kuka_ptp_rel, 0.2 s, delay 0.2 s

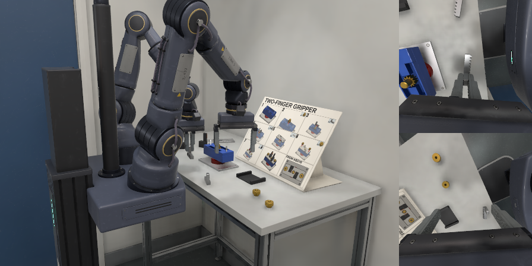R joints -15 6 -5 124 -23 56 -44, 329 -201 1001, 0 1 -100, -93 38 0, 110. L joints -49 26 -20 128 -14 38 117, 306 70 936, 0 0 -100, -97 26 0, 9. Torso joints 530. Base. Camera -314 -1079 1326, 49 84 -24, 87 -50 0

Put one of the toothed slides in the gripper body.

L: PTP_REL {A1 0.00, A2 -0.24, A3 -0.12, A4 -0.49, A5 0.13, A6 0.72, A7 0.15}
L: GRIP(0.0)
